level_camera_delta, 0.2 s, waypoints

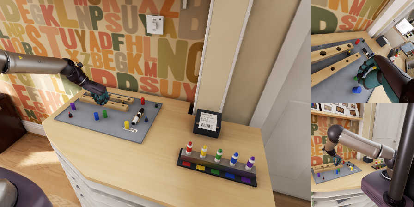R -277 551 760, 0 100 0, 99 0 10, 8, tips 15 34 124, 23 56 125, 6 56 125, -9 40 58, -21 40 53. Base. Camera 643, 0 59 80, 100 0 0

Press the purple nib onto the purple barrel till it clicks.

R557494468500499500492t501512497i499493498m500495498r500500500l500501499 B500500500
